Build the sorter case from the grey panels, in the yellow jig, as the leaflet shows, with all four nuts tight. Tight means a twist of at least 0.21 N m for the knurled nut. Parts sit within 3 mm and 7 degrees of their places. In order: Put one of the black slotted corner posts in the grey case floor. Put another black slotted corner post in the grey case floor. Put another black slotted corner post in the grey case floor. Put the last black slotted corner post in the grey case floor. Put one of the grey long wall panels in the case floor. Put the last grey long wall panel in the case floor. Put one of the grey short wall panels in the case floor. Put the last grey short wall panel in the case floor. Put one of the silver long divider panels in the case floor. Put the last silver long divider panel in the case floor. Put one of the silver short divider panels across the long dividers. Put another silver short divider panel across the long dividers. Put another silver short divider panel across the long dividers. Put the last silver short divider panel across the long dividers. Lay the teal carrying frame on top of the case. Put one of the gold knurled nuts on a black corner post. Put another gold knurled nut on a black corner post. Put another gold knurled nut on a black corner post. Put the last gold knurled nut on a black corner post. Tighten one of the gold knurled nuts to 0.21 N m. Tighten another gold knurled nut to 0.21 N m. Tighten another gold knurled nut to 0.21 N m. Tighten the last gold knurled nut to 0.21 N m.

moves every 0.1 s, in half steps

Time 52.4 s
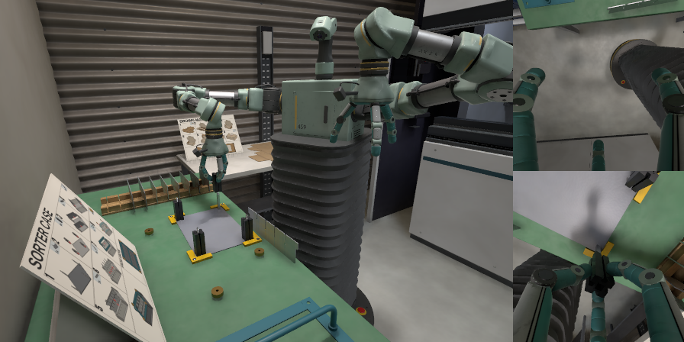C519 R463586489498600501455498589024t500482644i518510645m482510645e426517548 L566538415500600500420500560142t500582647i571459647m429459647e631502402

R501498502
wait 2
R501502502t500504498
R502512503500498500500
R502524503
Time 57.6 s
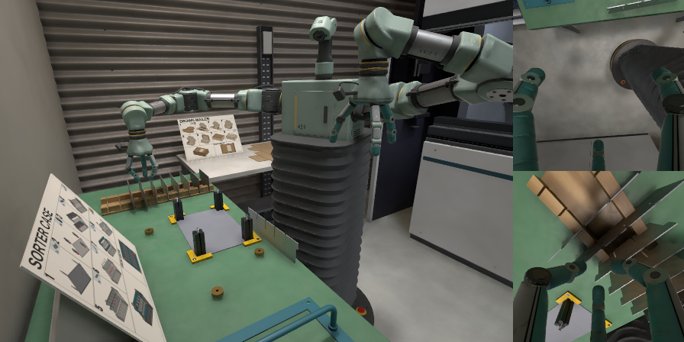C519 R387588505500600500571500570037t500474646i523513646m477513646e427521564 L566538415500600500420500560142t500582647i571459647m429459647e631502402

R412504519500544500500
R427510517498538501500
R448516514499528503500
R467518510499520503500
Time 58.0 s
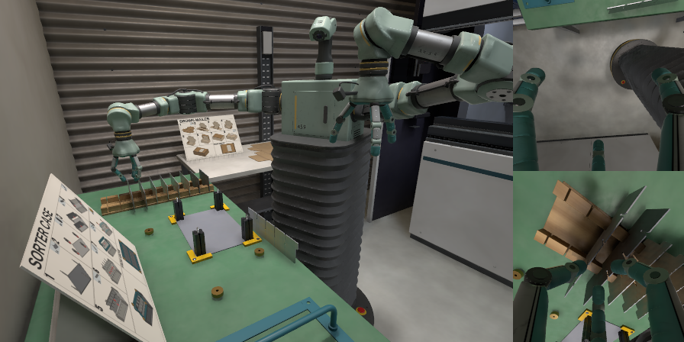C519 R373590508501600499585500553037t500474646i523513646m477513646e426523556 L566538415500600500420500560142t500582647i571459647m429459647e631502402

R483514507
hold
hold
R503498501
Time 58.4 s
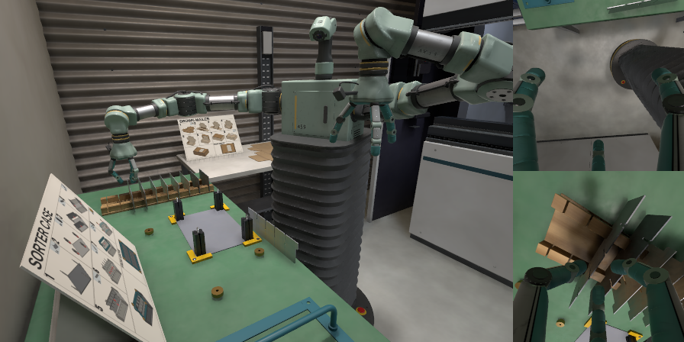C519 R371592509500600499587500548037t500474646i523513646m477513646e426524554 L566538415500600500420500560142t500582647i571459647m429459647e631502402

hold
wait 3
R504494500
hold
hold
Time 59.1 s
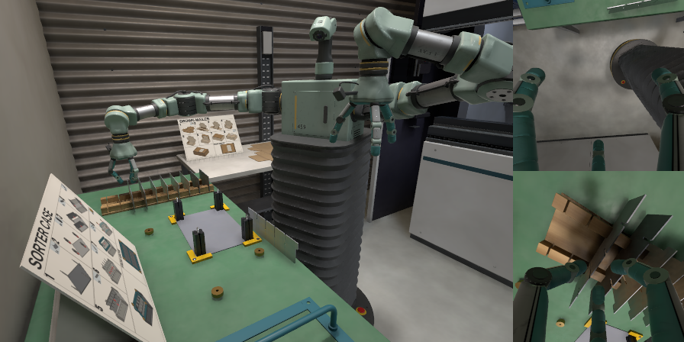C519 R371592508500600500587500549037t500474646i523513646m477513646e426524554 L566538415500600500420500560142t500582647i571459647m429459647e631502402

hold
R504498502
R505510501500502500500
R505524501
R507534500
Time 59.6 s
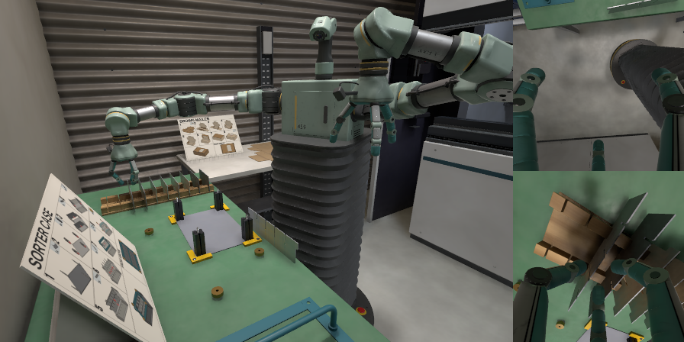C519 R371594509500600500588500548037t500474646i523513646m477513646e426525554 L566538415500600500420500560142t500582647i571459647m429459647e631502402

R505538501
R505534501
R505528501
R504516500
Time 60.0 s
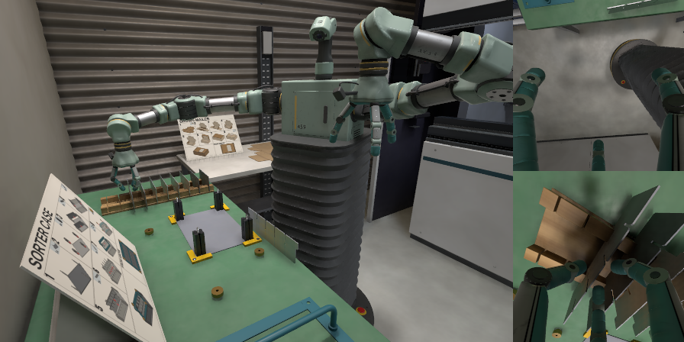C519 R372600509500600500588500548037t500474646i523513646m477513646e426528554 L566538415500600500420500560142t500582647i571459647m429459647e631502402

hold
R503500501
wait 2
Rt500505500i496498500m504498500
hold
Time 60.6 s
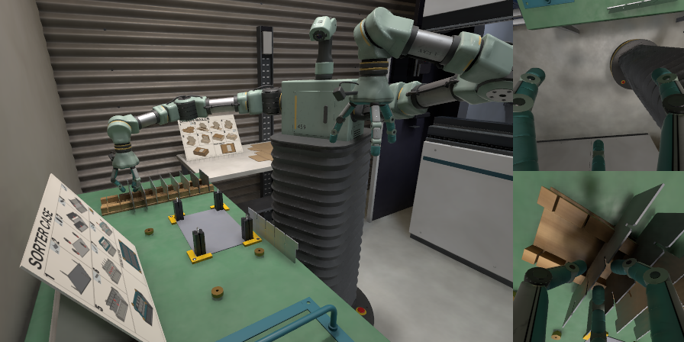C519 R372601509500600500588500548036t500474646i523513646m478513646e426529553 L566538415500600500420500560142t500582647i571459647m429459647e631502402

Rm504498500
Rt500505500i496498500m504498500
Ri496498500m504498500
Rt500505500m504498500
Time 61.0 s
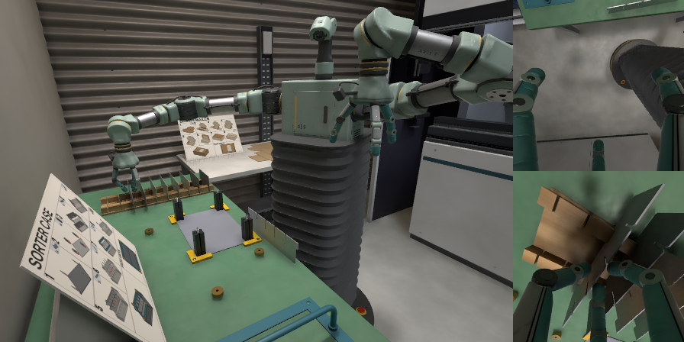C519 R372601509500600500588500548024t500481646i518511646m483510647e426529553 L566538415500600500420500560142t500582647i571459647m429459647e631502402

Rt500505500i496498500m504497500
Rt500505500i496498500m504497500
Rt500505500i496498500m504497500
Rt500505500i496497500m504498500
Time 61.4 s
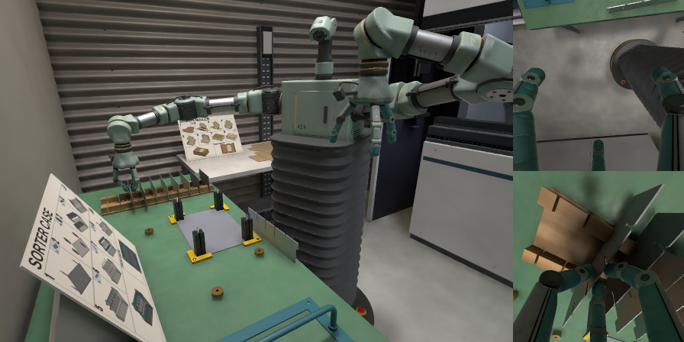C519 R372601509500600500588500548014t500487646i514508646m487507647e426529553 L566538415500600500420500560142t500582647i571459647m429459647e631502402

Rt500505500i496497500m504498500
Rt500505500i496497500m505498500
Rt500500499i496498500m505497500
Rt500499500i496497500m500499500
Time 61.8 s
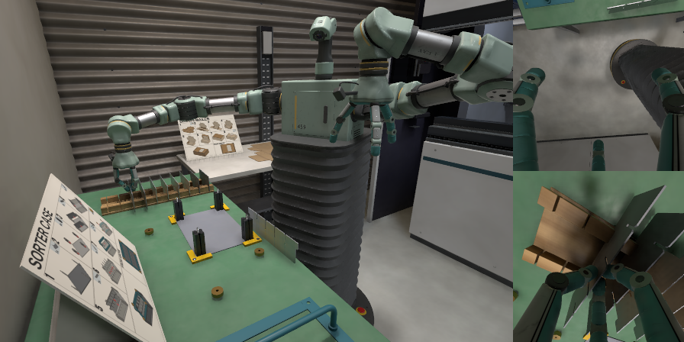C519 R372601509500600500588500548005t500490647i510506647m491506647e426529553 L566538415500600500420500560142t500582647i571459647m429459647e631502402

Ri495497500
Ri495497500
Rt500504498i496497497m505497497
Rt500510495i490493492m514492493
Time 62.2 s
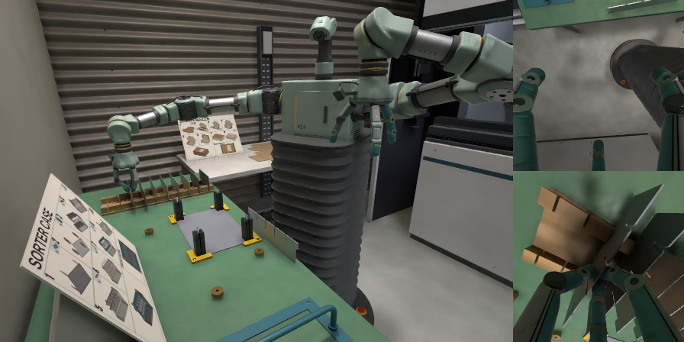C519 R372601509500600500588500548003t500489647i506504647m491505647e426529553 L566538415500600500420500560142t500582647i571459647m429459647e631502402

Rt500516491i483490486m520489487
Rt500517491i482489486m520489486
Rm519489486
hold
hold
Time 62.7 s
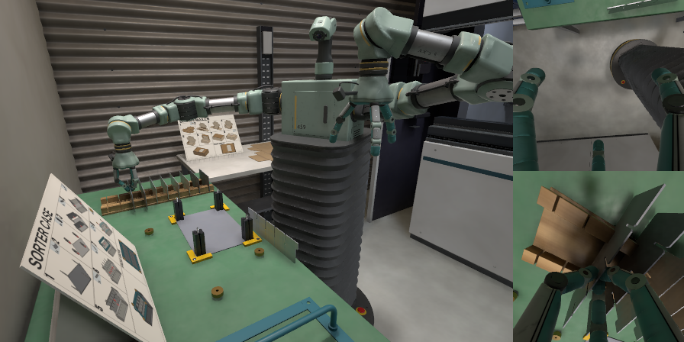C519 R372601509500600500588500548000t500491646i505503646m494503646e426529553 L566538415500600500420500560142t500582647i571459647m429459647e631502402

hold
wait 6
R504486500
R504476500
R503464501
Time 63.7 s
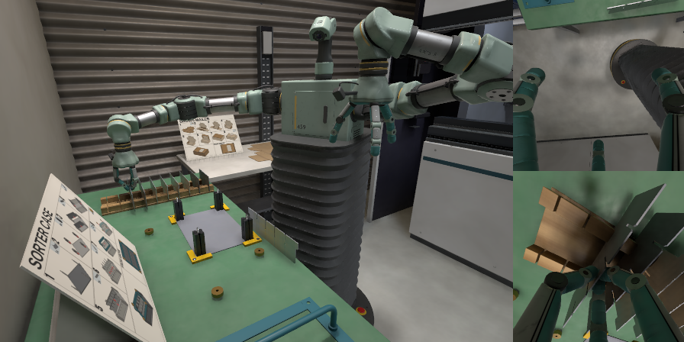C519 R372599509500600500588500548000t500491646i505503646m494503646e426528554 L566538415500600500420500560142t500582647i571459647m429459647e631502402

R504454500
R507428496
R517406490
R538398471
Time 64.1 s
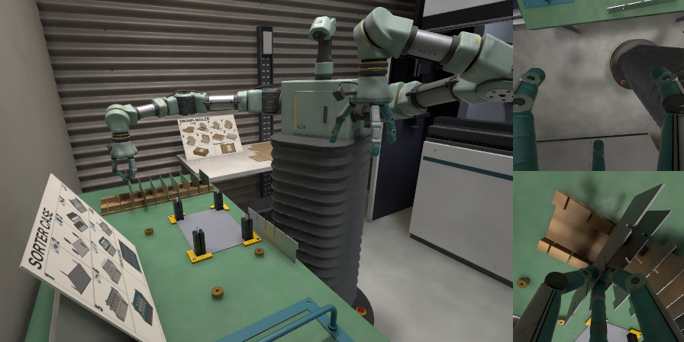C519 R373589507500600499588500548000t500491646i505503646m494504646e426524555 L566538415500600500420500560142t500582647i571459647m429459647e631502402

R564406451
R587428431
R599452419
R605472411
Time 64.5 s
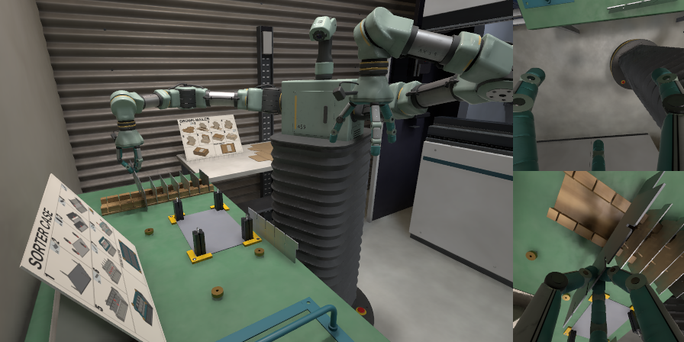C519 R385578496500600500588500548000t500491646i505503646m494504646e426517556 L566538415500600500420500560142t500582647i571459647m429459647e631502402

R608484407
R609486409500500500500
R607488410e503492445
R608488411e504492440
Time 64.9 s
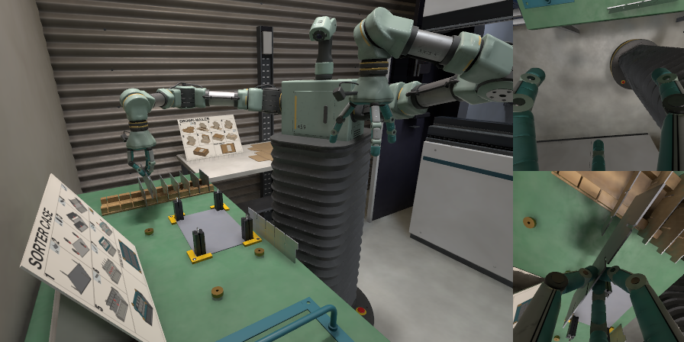C519 R402577481499600500588501548000t500491646i505503646m494504646e426516550 L566538415500600500420500560142t500582647i571459647m429459647e631502402

R610490410e506494431
R610490410e508498423
R610490410e512498417
R610490410
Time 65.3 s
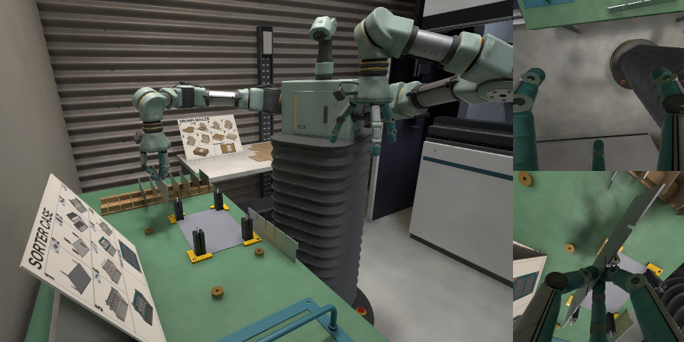C519 R420575466499600500588501548000t500491646i505503646m494504646e427515539 L566538415500600500420500560142t500582647i571459647m429459647e631502402

R610492410
R611494409
R606498412498500501500
R593510425
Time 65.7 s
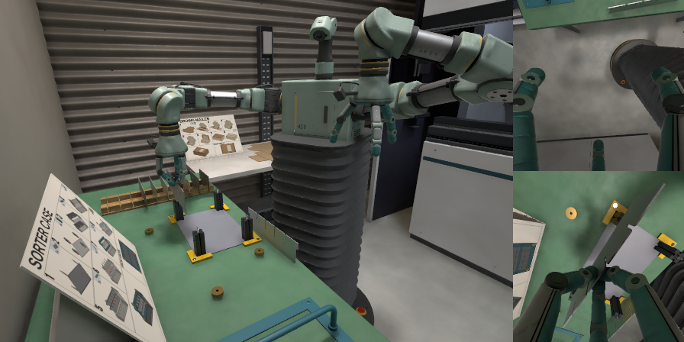C519 R437575451499600500588501548000t500491646i505503646m494504646e431515524 L566538415500600500420500560142t500582647i571459647m429459647e631502402

R571524442
R545536467
R522538487
R508526498
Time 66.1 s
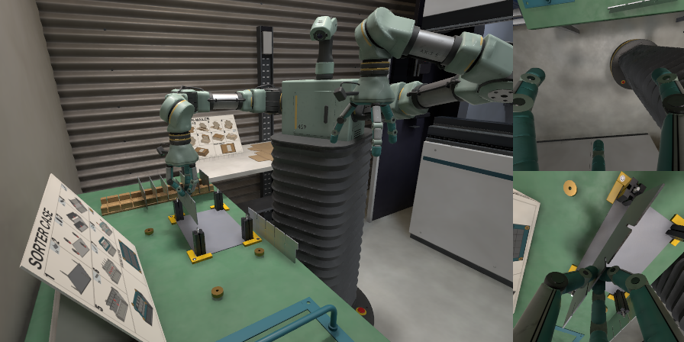C519 R445581445499600500588501548000t500491646i505503646m494504646e434519516 L566538415500600500420500560142t500582647i571459647m429459647e631502402

hold
hold
hold
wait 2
R500496504
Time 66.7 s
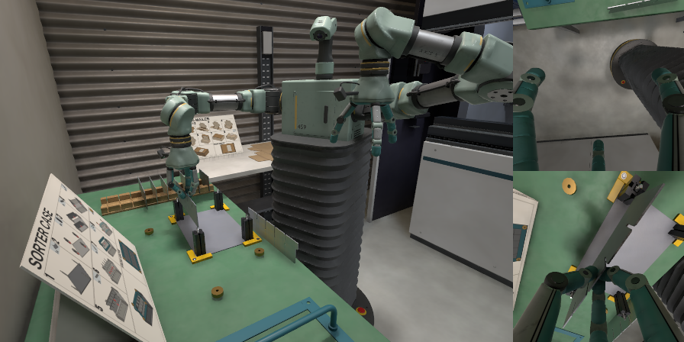C519 R445582445499600499588501548000t500491646i505503646m494504646e434520516 L566538415500600500420500560142t500582647i571459647m429459647e631502402

R499496505
R499496505
hold
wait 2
R500500504
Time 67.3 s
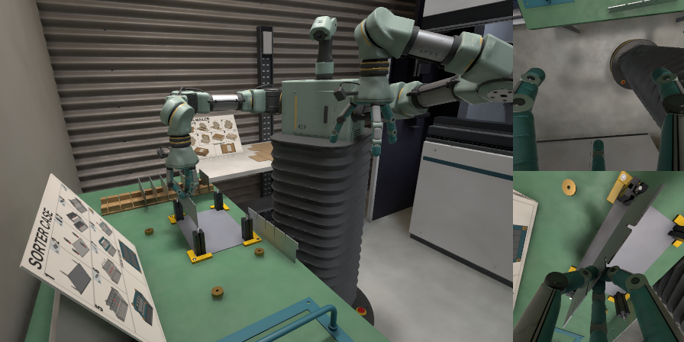C519 R444582445499600499588501548000t500491646i505503646m494504646e434520516 L566538415500600500420500560142t500582647i571459647m429459647e631502402

R499504505497500502500
R497508506
R498510504
R499510503
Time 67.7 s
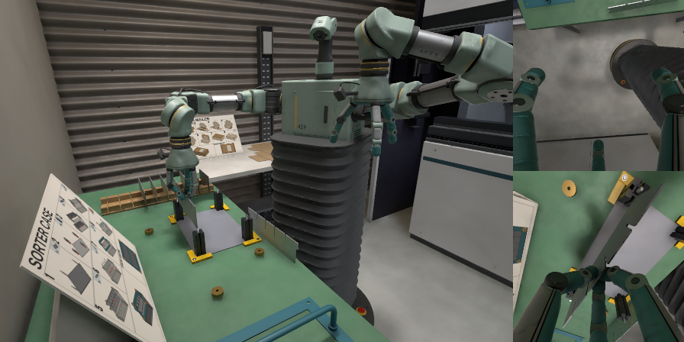C519 R444584446498600498588502548000t500491646i505503646m494504646e433521517 L566538415500600500420500560142t500582647i571459647m429459647e631502402

R501512502
R501510502
R502512503
R502508503
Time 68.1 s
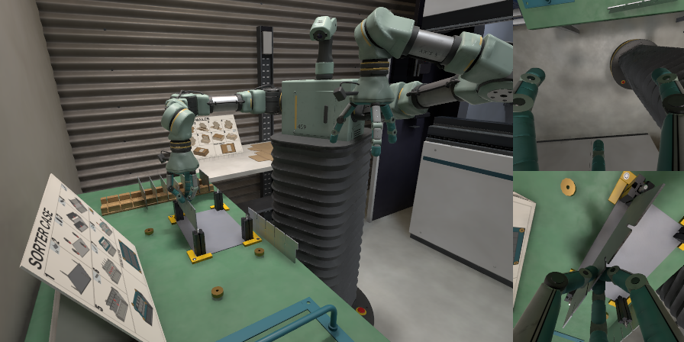C519 R444586446498600498588502548000t500491646i505503646m494504646e433523517 L566538415500600500420500560142t500582647i571459647m429459647e631502402

hold
R501500502
hold
hold
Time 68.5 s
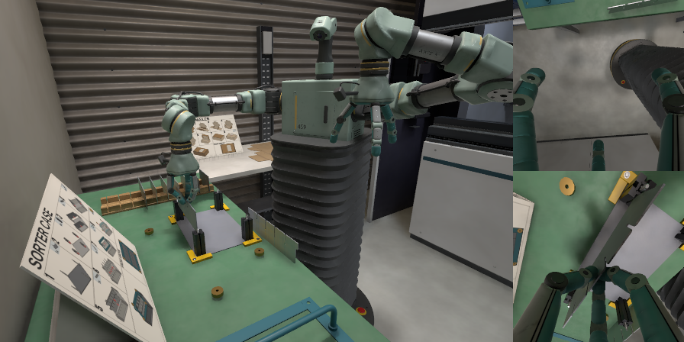C519 R444588446498600498588503548000t500491646i505503646m494503646e433523517 L566538415500600500420500560142t500582647i571459647m429459647e631502402

hold
R501506502
R499518503
R500532504
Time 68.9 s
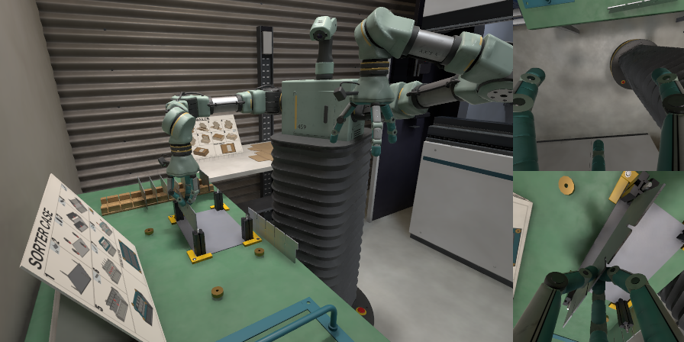C519 R444590446498600498588503548000t500491646i505503646m494503646e433524517 L566538415500600500420500560142t500582647i571459647m429459647e631502402

R500540504
R500544504
R502546503
R501542502
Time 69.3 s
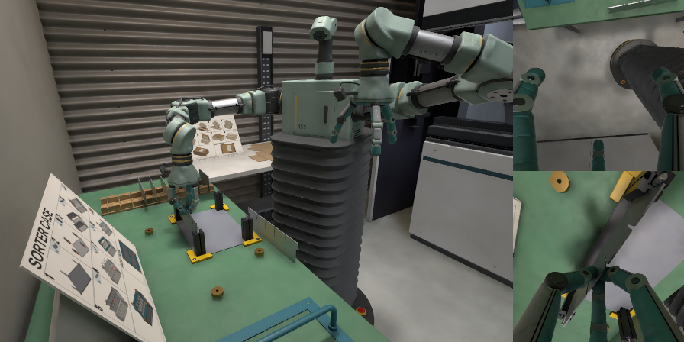C519 R444597446498600498588502548000t500491646i505503646m494503646e433529517 L566538415500600500420500560142t500582647i571459647m429459647e631502402

R502536503
R501526502
R502518503
hold
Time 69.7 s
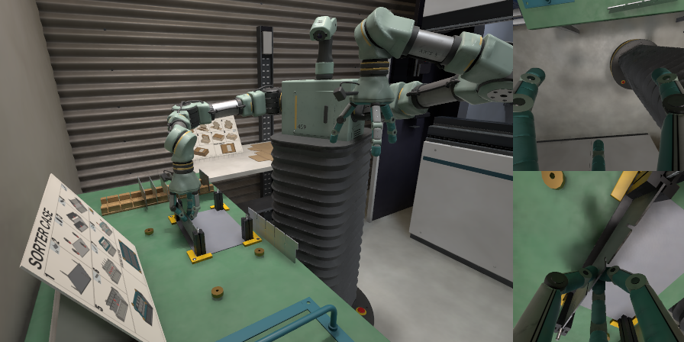C519 R444602446498600498588502548000t500491646i505503646m494503646e434532517 L566538415500600500420500560142t500582647i571459647m429459647e631502402

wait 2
R501500502t500508496i491494494m510494494
Rt500501500i499500500m501500500
Rt500499500i501501500m499501500
Rt500497500i502501500m498501500
Rt500496499i503501499m497501499
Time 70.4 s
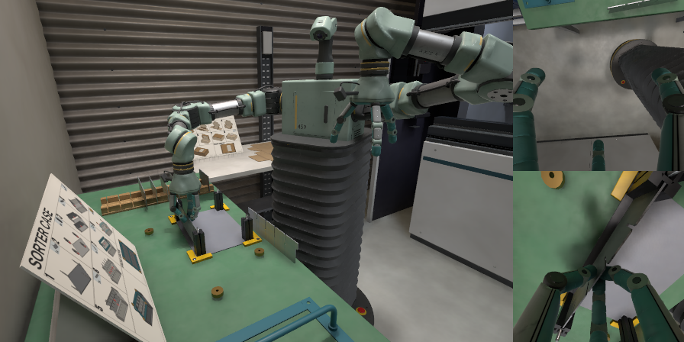C519 R444603446498600498588503548004t500489647i507505646m493505646e434533517 L566538415500600500420500560142t500582647i571459647m429459647e631502402

Rt500492500i507504500m493504500
Rt500485499i515508500m485508500
Rt500488500
Ri510505501m490505501
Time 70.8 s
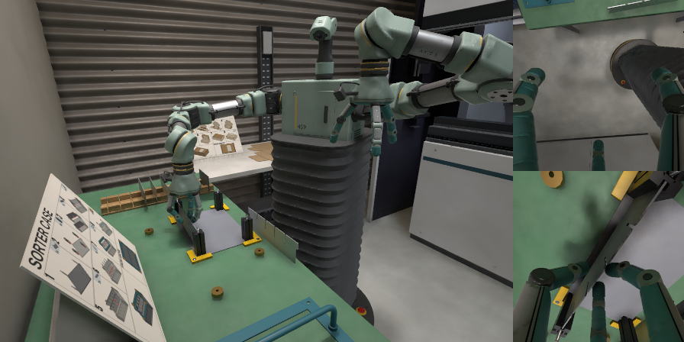C519 R444603446498600498588503548029t500475646i518511646m482511646e434533517 L566538415500600500420500560142t500582647i571459647m429459647e631502402

hold
hold
Ri501501500
R502492503
R502480503
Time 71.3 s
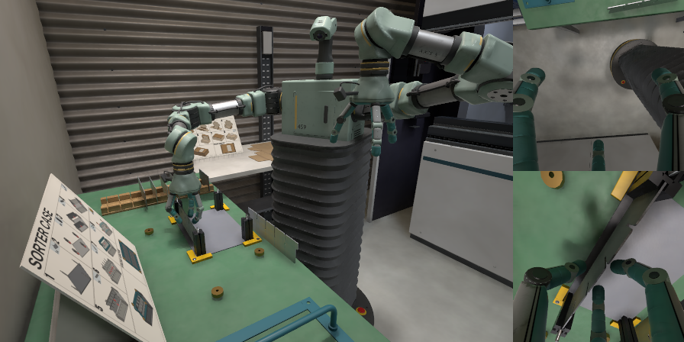C519 R444602446498600498588503548037t500473646i523513647m477513647e434533517 L566538415500600500420500560142t500582647i571459647m429459647e631502402

R498458508
R489432513
R471424533
R446434559
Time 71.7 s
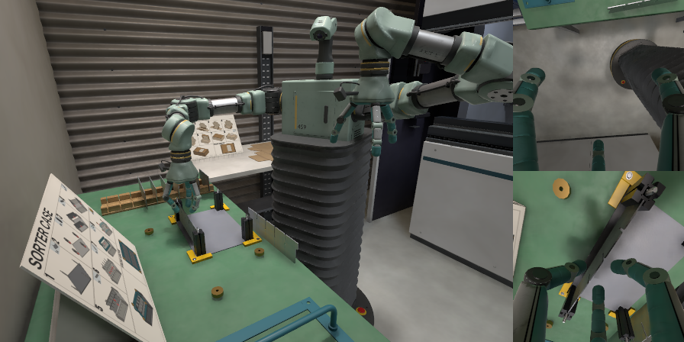C519 R442593448498600498588503548037t500473646i523513647m477513647e433527519 L566538415500600500420500560142t500582647i571459647m429459647e631502402

R424456584
R410476599
R405486607501500497500
R403494608
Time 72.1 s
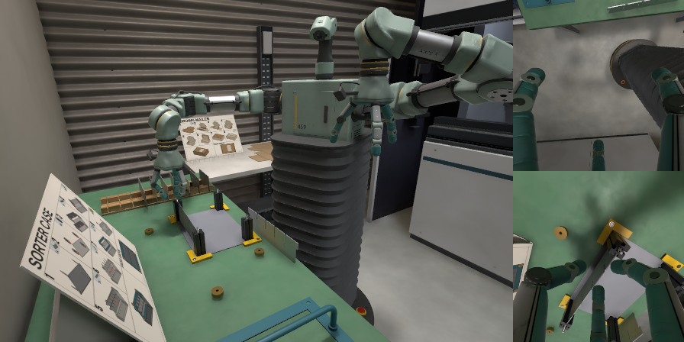C519 R427589464499600498588502548037t500473646i523513647m477513647e428523534 L566538415500600500420500560142t500582647i571459647m429459647e631502402

R405496607
R407496606
R404494605
R404492605503500501500
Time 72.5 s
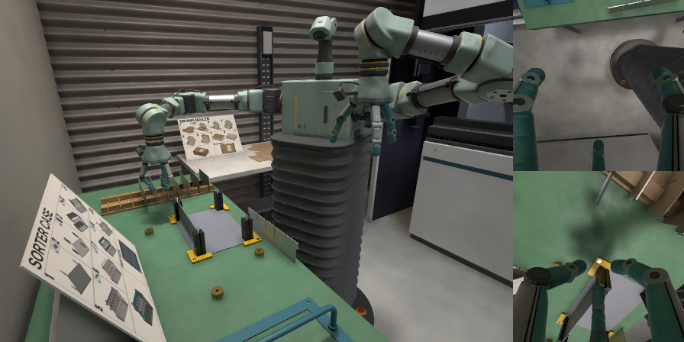C519 R411588481499600498588502548037t500473646i523513647m477513647e426523550 L566538415500600500420500560142t500582647i571459647m429459647e631502402

R402490606
R405492607
R405494607
R406496608502500499500
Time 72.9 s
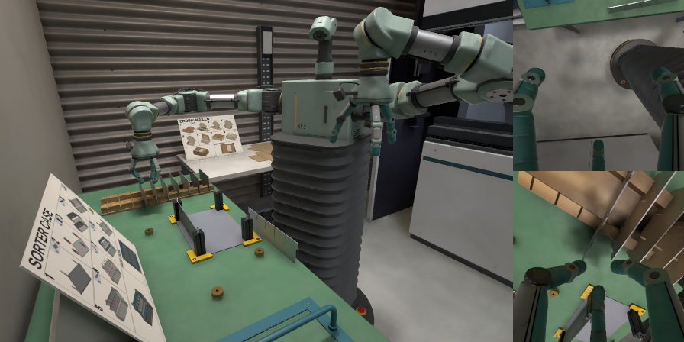C519 R395588498500600499588501548037t500473646i523514647m477513647e426522561 L566538415500600500420500560142t500582647i571459647m429459647e631502402

R412498603
R422504589
R440512568
R460520547
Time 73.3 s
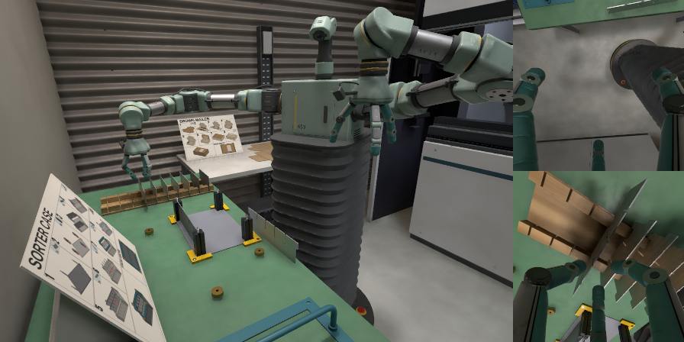C519 R383589512501600499588500548037t500473646i523514647m477513647e427522567 L566538415500600500420500560142t500582647i571459647m429459647e631502402

R478518527
R491512512
hold
hold
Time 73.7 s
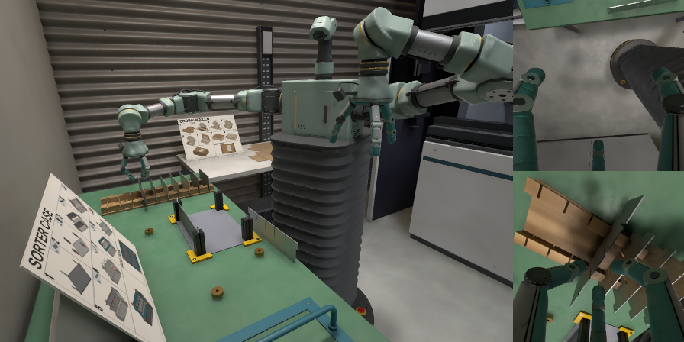C519 R380592514500600499588500548037t500473646i523514647m477513647e427523568 L566538415500600500420500560142t500582647i571459647m429459647e631502402

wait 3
R504496500
R505496497
hold
hold
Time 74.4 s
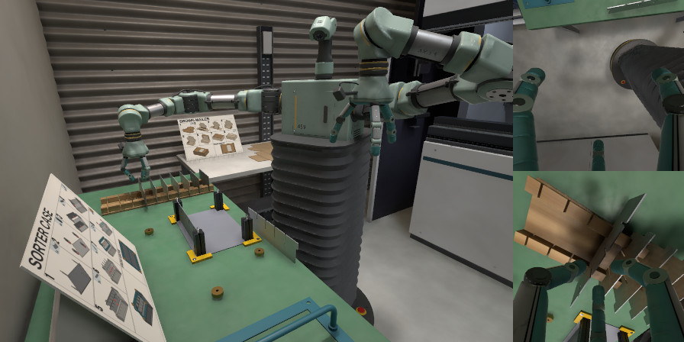C519 R381591513500600500588500548037t500473646i523514647m477513647e427523567 L566538415500600500420500560142t500582647i571459647m429459647e631502402

hold
hold
R505508504
R506522506
R506536506
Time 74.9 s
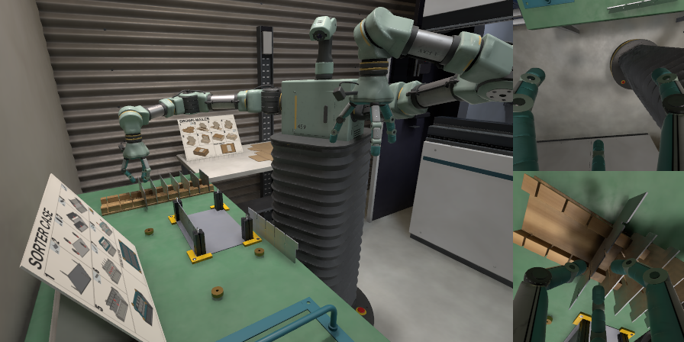C519 R381594514500600500588500548037t500473646i523514647m477513647e427524568 L566538415500600500420500560142t500582647i571459647m429459647e631502402

R505540504
R504538502501500502500
R503530501
R503518501
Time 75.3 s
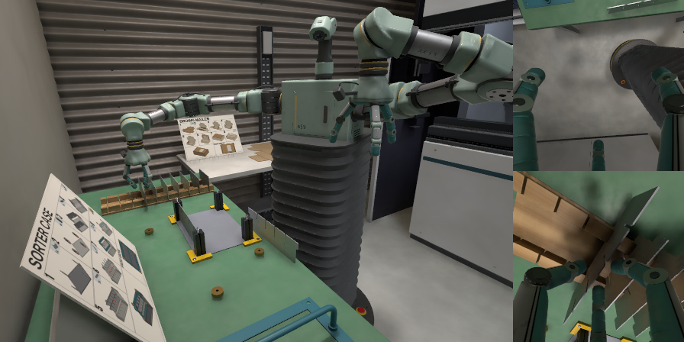C519 R381600514500600500588500548037t500473646i523514647m477513647e427527567 L566538415500600500420500560142t500582647i571459647m429459647e631502402

hold
hold
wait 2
Rt500505500i496497500m505497500
hold
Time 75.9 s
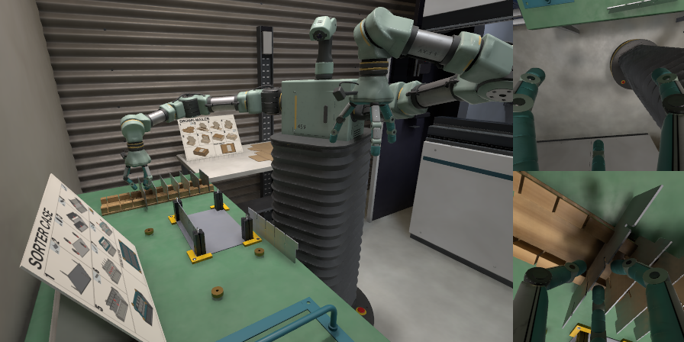C519 R381601514500600500588500548036t500474646i523513647m478513647e427527567 L566538415500600500420500560142t500582647i571459647m429459647e631502402

Rt500505500i496497500
Rt500505500i495498500m505497500
Rt500505500i496498500m505497500
Rt500505500i495498500m505497500
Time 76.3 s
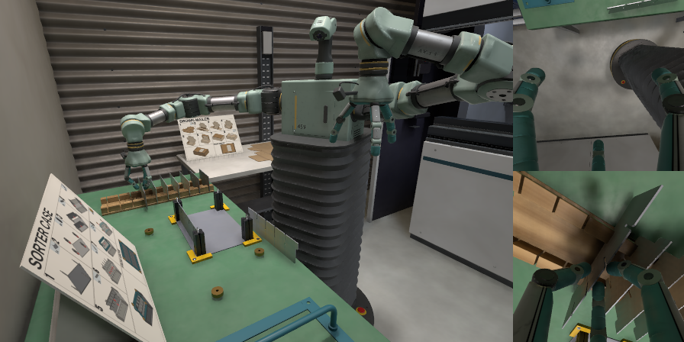C519 R381601514500600500588500548022t500481646i517510647m484509647e427527567 L566538415500600500420500560142t500582647i571459647m429459647e631502402

Rt500505500i496497500m505497500
Rt500505500i496497500m505497500
Rt500505500i495497500m505497500
Rt500505500i495497500m505497500
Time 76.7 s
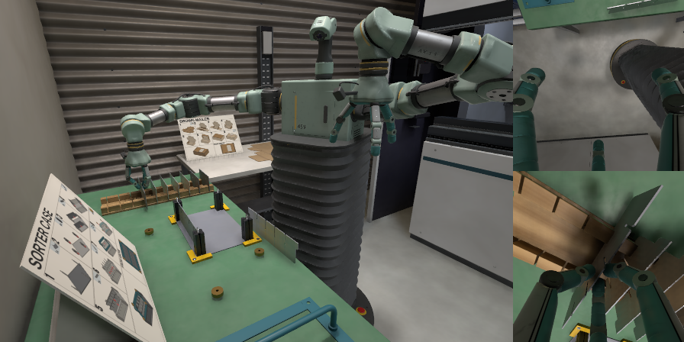C519 R381601514500600500588500548010t500487647i513507647m489506647e427527567 L566538415500600500420500560142t500582647i571459647m429459647e631502402

Rt500505500i495497500m505497500
Rt500503500i495497500m506497499
Rt500499500i497498500
Rt500507496i493495495m508494494
